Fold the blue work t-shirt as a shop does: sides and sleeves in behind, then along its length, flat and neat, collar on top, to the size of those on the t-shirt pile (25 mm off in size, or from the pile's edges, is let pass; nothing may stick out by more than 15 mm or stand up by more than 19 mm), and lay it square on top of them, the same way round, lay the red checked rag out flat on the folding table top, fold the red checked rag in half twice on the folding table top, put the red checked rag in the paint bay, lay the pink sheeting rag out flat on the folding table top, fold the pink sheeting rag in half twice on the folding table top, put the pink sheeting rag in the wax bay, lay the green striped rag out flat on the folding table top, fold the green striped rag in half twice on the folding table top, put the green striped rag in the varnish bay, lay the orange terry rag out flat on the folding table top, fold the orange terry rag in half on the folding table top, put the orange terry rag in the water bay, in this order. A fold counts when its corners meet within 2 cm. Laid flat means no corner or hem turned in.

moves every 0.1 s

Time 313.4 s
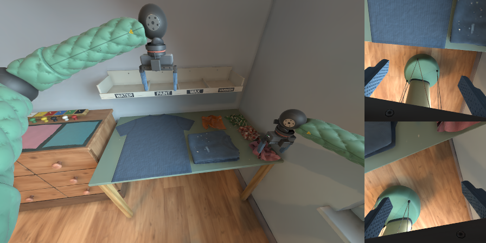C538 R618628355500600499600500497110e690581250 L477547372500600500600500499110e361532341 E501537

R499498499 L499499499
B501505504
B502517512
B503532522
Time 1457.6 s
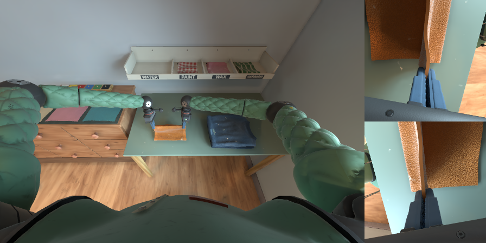C553 R502688385490594469491531595004e616602343 L446688384510595469491470405003e354569336 E500552

R500512515490500500500 L500512514490500500500
R500511513491500500500e472507508 L500512513492500500500
R500512512493500499500 L501512512493500500500
R500511511495500499500 L502510511494500500500
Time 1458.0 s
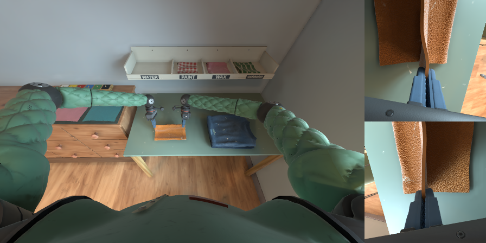C553 R501694391490589456491543590004e607605346 L446694390510589457491457410003e362576340 E500552

R500511510495500500500 L501510509494500500500
R500507507496500500500 L501507507496500500500
R501505503497500500500 L500505504497500501500
R501502500498500500500
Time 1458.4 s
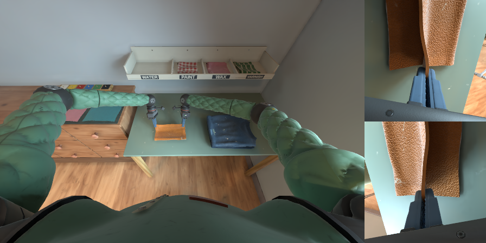C553 R501698395491586450491549587004e601608346 L446698394510586450491451413003e368580342 E500552

R501499499 L501499499
hold
hold
R501501501499500500500 L500501501499500500500
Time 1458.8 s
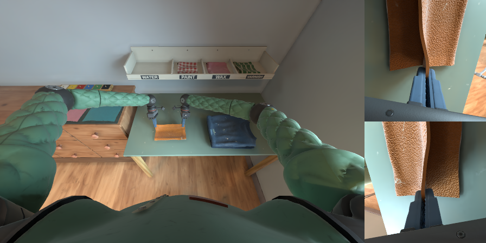C553 R501698395491586450491550586004e600608347 L446698394510586450491451413003e368580343 E500552

R501504503497500500500 L500503503498500500500
R500506505496500500500 L500505505496500500500
R500506506496500500500 L500506506495500500500
R500505505496500500500 L501506505495500500500
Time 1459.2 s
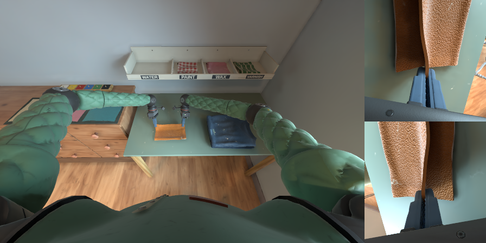C553 R501701397491583445491554584004e595610347 L446701396511583445491446416003e373584344 E500552

R500505504496500500500 L501505504496500500500e523512509
R500505503496500500500 L501504503497500500500
R501504503497500500500 L501503504498500501500
R501503502498500500500 L500503502498500501500
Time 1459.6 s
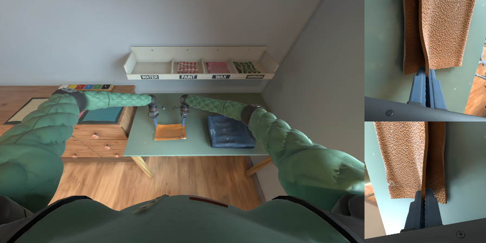C553 R501704399491580440491559580004e590611347 L446704398510580441491442419003e378586346 E500552

R501502500 L501502501
L501500500499500500500
R501499499
hold
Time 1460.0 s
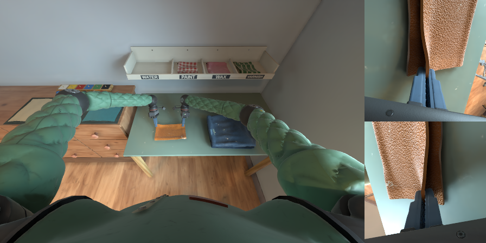C553 R501705400491579440491560580004e589612347 L446705399510579440491440420003e379588347 E500552

hold
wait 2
R501498500500500500514 L500498499500500500514
R502497501500500500515 L500497501500500500515
R502496503 L501497504
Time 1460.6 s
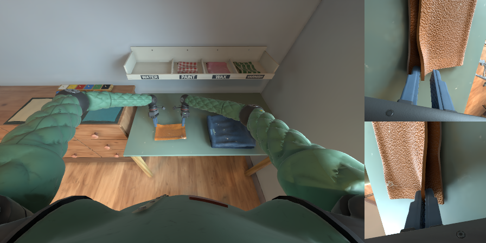C553 R501704400491579440491560580004e589612348 L446705400511579440491440420018e379588347 E500552

R501496506500500500517 L501497506500500500503
R501496510 L501497509
R501497512500500500520 L500497512501500501503
R501497513502500500500e477496507 L501497513503500501500
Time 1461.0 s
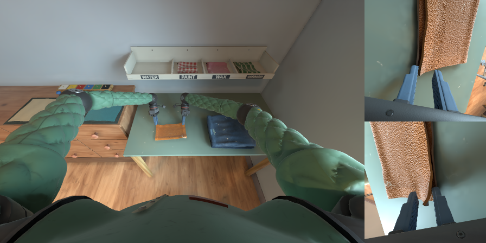C553 R501704405491579440491560580024e585611349 L445704404510580440492441420024e382588348 E500552

R500496513505499500505 L501495513505500500505
R501492512509500500500 L501492512509500500500
R501490510513500500500 L500489511513500500500e496490502
R502488508516500500500 L499488508516500500500e490486500
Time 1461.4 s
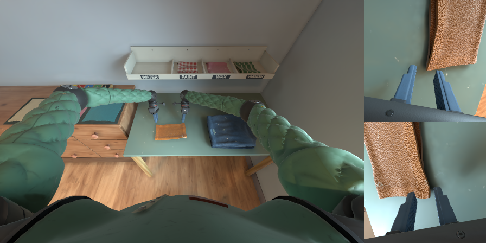C553 R501701410491588453491546588029e588607350 L446701410510588453491454412029e379584348 E500552

R503488504516500501500 L498488504516500501500
R506489499515500501500 L495488500515500501500
R510489495515500500505 L491488496515500500504
R513487492515500500500 L488487492516500500500
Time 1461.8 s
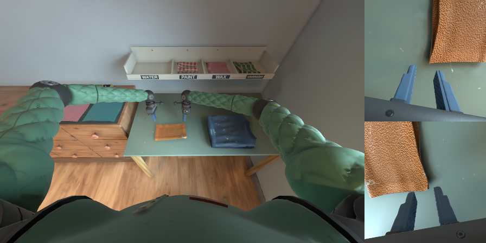C553 R504696410491596475491524597029e602602349 L442697410510596475492476403029e367576344 E500552

R514486490514500501500e529490494 L487487488515500500500
R509491493509500501497 L492491491509500500500
R504496497 L497496496502500500497
hold
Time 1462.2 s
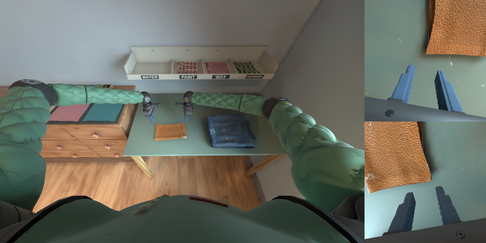C553 R507693409490598486491513599034e612598347 L439694408510598486492487401032e358571339 E500552

R501500500499500500507 L501500500500500500500
R501499499500500500500
hold
hold
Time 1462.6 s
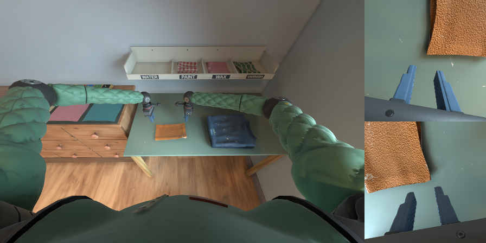C553 R507694408490598485491514599031e612598346 L439694407510599486492487401030e358571338 E500552

hold
hold
hold
R499502499501500499496 L497496497501500500500e503500502
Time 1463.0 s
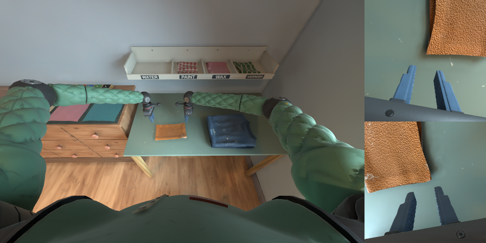C553 R507694408490598486491514599031e612598347 L439694407510599486492487401030e358571339 E500552

R498504499502501498490 L492493494503500500504
R496506499504501497500 L488491491506500500500
R495507500505501497493 L486491488507500500500
R495508500506501497500 L484490487508500500500
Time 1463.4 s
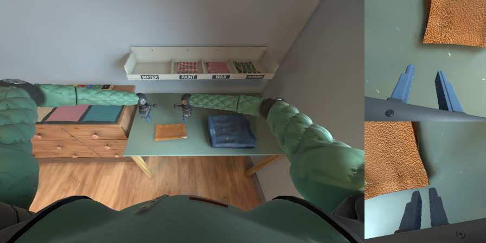C553 R505697408494599491493508599014e609599347 L433691403510599495491496400034e351567334 E500552

R496508500506501496495 L486490487508500500500
R498507500505501496500 L488491488508500500500
R499506501505502496500 L489491488507500501500e489495490
R500505501 L490493487506500501500e490495491
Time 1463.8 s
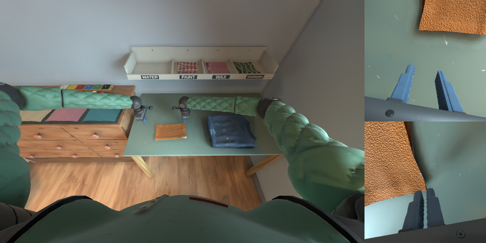C553 R504701409500600499495501600007e607600349 L428688399510599506491507401034e343564326 E500552

R499504499 L490494486506500500500
R500504498501500500500 L490495486505500500500
R500503499501500500503 L491494486504500500500
R501503499500500500503 L492495485505500500500
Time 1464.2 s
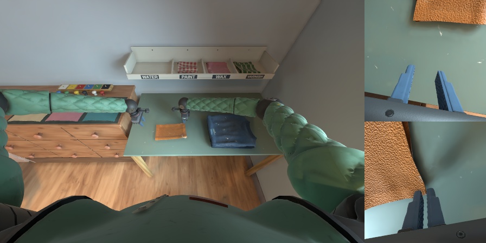C553 R503703409500600500495500600010e606601348 L423686393510599514492515401034e336562319 E500552

R500502499500500500492 L493495486505500500504
R500502499 L494494486505500500500
R501502499 L494494487505500500500
R501502499 L495496487505500500500
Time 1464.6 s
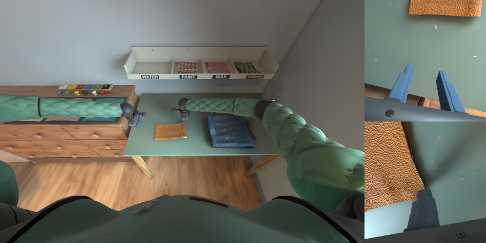C553 R503704409500600500495500600000e605602348 L420684388510597522492522403038e331561312 E500552

R501502499 L496496487504500501500
R501501499 L498497488504500500500
L498498489504500500500e498502496
R501500499 L499498489504500500500e499500498
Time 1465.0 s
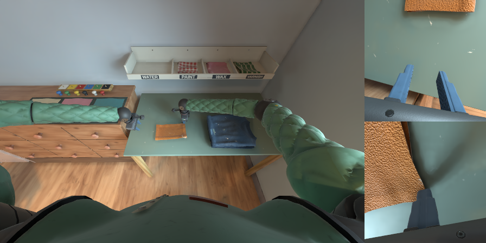C553 R503706409500600500495500600000e605603348 L419683383510596527491528404038e327562307 E500552

R501501500 L499498491503500500500e499501498
R501501500 L499499490502500500500
R501500499 L499499490502500500500
R501500499 L500499490502500500500
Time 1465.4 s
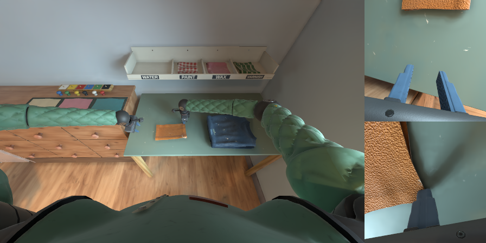C553 R503707410501600500495500600000e604603348 L418684379510595531492532406038e325562303 E500552

R501500499 L500499490502500500500
R501500499 L499498491503500500500
R501500499 L499498492503500500500
R501500499 L499498491502500501500
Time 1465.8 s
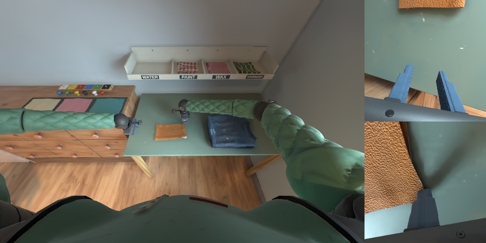C553 R503707410501600500495500600000e604604348 L417684376510593534492535407038e323564299 E500552

R501500499 L499498491502500501504
R501501499 L500499492503500500500
R500501499 L500499493503500500500
L500498493502500500497
